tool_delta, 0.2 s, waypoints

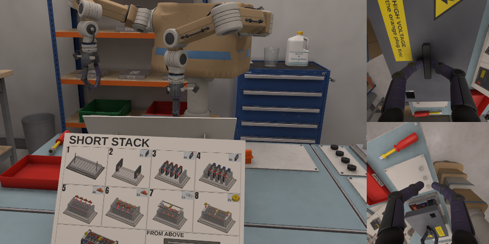R -381 313 1390, 1 100 0, 46 0 89, 15, tips 0 -16 146, 0 15 146. L -24 405 1233, 1 100 0, -9 0 -100, 9, tips 0 12 145, 0 -14 146. Base. Camera 537, 0 32 95, 100 -1 0

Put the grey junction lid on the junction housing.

R499500500500500500501t500500500i500500500 L494498520500499500491t500471483i500540473 B500500500
